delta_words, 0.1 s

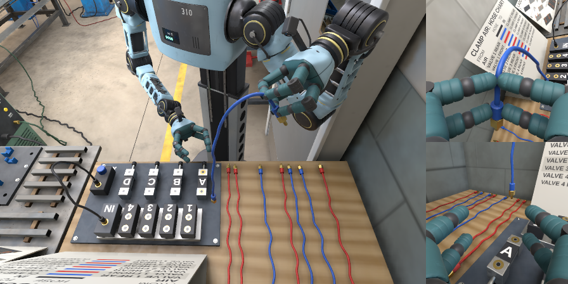R -84 605 476, 50 4 -87, -87 0 -50, 61, tips 19 -38 131, 19 39 131, -19 39 131, -19 -38 131. L 73 288 310, -76 36 -54, -31 54 78, 0, tips 18 8 108, 19 -8 108, -19 -11 108, -19 12 108. Base. Camera 1591, -4 77 64, 100 6 0

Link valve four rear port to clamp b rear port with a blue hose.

R right 0 close 1t500500500i500500500m500500500r500500500 L left 23 up 12 away 20 tipnear 4 cw 9 tipleft 1 open 1t500492494i500511491m500512492r500488492 B500500500
